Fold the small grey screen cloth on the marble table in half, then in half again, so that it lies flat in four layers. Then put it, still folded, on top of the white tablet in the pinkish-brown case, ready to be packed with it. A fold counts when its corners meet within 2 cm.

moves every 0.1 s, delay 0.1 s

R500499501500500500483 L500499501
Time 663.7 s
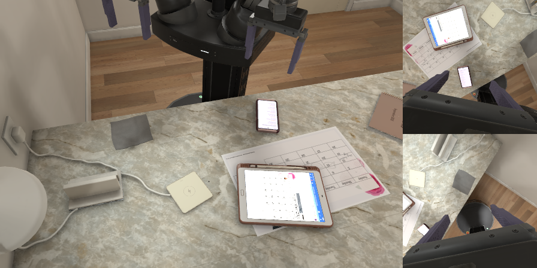C550 R453611441500600500414500551110e450537525 L548618416500600500414500551110e575536495

R499510494500503500500
R498526484500508500465
R498536477500512500500
R497538474500513501460
R497539474500513501465
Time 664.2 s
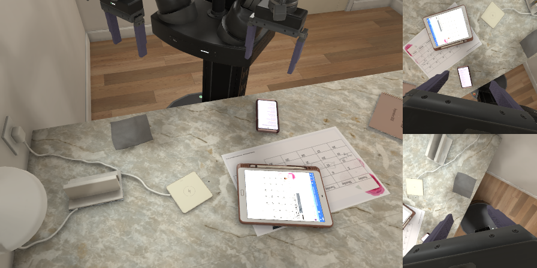C550 R452625432499600501423499563082e452542514 L548618415500600500414500551110e575536494

R497540475500513500460
R497539476499513500465
R497539476499513501460
R498540476499513501465
R498541475499513501468
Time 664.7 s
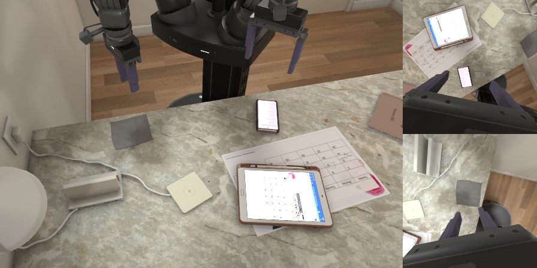C550 R451645419499600503439497579042e455551500 L548618415500600500414500551110e575536495

R497540476500512500500
R497541477500512500500
R497541479499513501500
R498540480499513501500
R498537484499510500500
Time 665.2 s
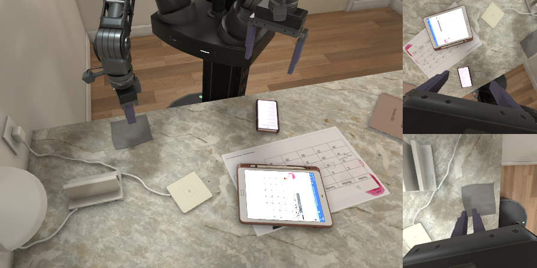C550 R450668406499600504460496591014e457569484 L548618415500600500414500551110e575536495

R498533489499506500500
R499521494499503500500
R500508498
hold
hold
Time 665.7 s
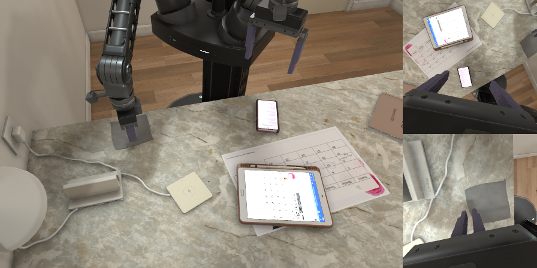C550 R449680402499600504467496594014e458582478 L548618415500600500414500551110e575536495

hold
hold
R500499502
R500498503
hold
hold
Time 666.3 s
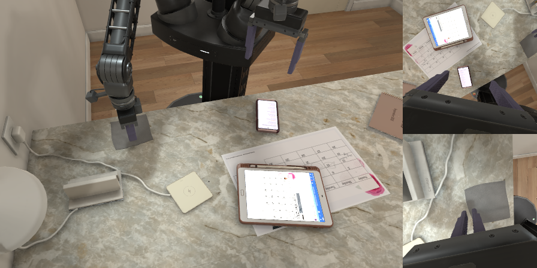C550 R449680402499600504467496594014e458581478 L548618415500600500414500551110e575536495

R499501501
R499510501
R499519502
R500520502
R500516502
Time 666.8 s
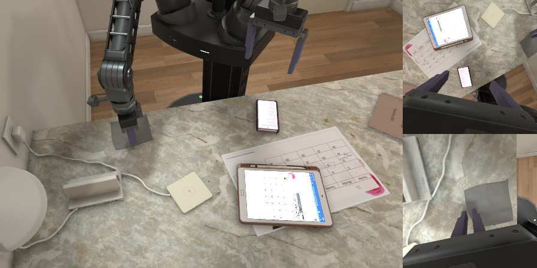C550 R449686402499600504467496594014e457583477 L548618415500600500414500551110e575536495

R500512502
R500508501
R500506501
R500504501499500500495
R499502502
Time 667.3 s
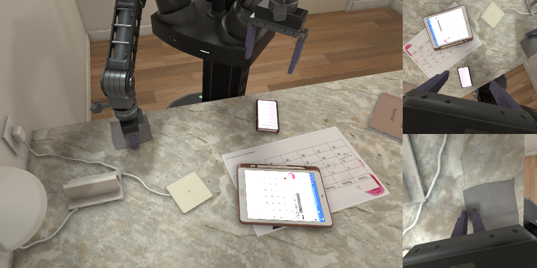C550 R449691402499600504467496594014e457586476 L548618415500600500414500551110e575536495

R499501502500500500493
R499501503
R499501503500500500494
hold
R500502502500500500495
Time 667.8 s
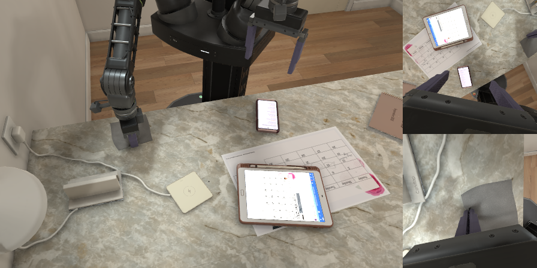C550 R449691403499600503467497594003e457586476 L548618415500600500414500551110e575536495

hold
hold
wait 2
R500492500495500499500
R500482500490500497500
R499474504486499495500
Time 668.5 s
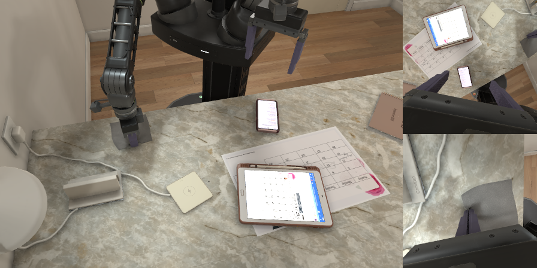C550 R449690403499600501467499594002e457583477 L548618415500600500414500551110e575536494

R497474510484499494500
R494476517483500494500
R493480522483500494500
R492486527483500493500
R492492529483500493500
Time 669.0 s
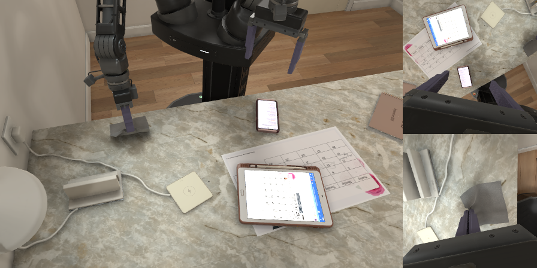C550 R447678409509595471468530590002e446559494 L548618415500600500414500551110e575536495

R491499528484500494500
R492504525485500494500
R494503517489500496500
hold
hold
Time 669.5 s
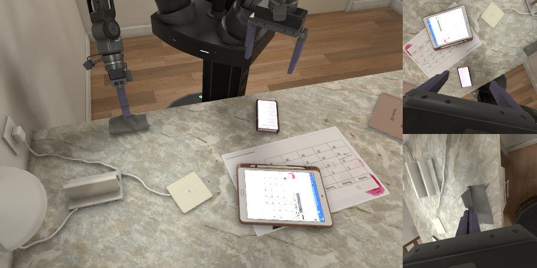C550 R442677422518582446473557578002e422557513 L548618416500600500414500551110e575536494

hold
hold
hold
hold
hold
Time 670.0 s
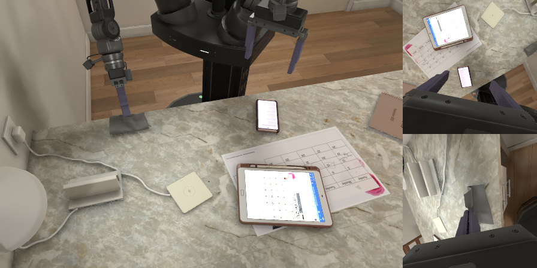C550 R442677422519582446473557577002e421557513 L548618415500600500414500551110e575536494

hold
R498507509494499498500
R496514516488499496500
R495515516485499495500
R495515513487499495500e453549535
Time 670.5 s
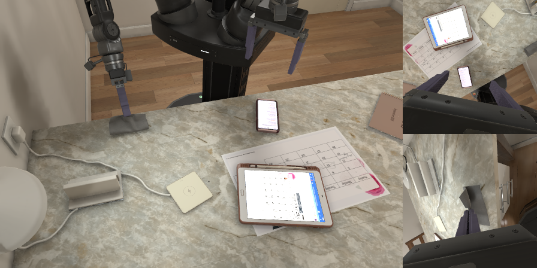C550 R441682426522575438474566571002e406569523 L548618415500600500414500551110e575536494

R497514509491498496500e468541526
R499512506495498498500e483527514
R500508504e493515505
Re497505503
R501500501500499500500
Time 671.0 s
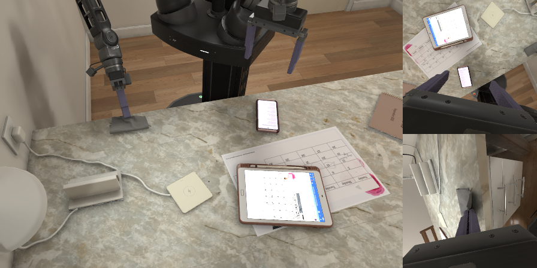C550 R440688429526567430476574562002e396581530 L548618416500600500414500551110e575536494

hold
R500499501
hold
R500499502
R499499504500500500510
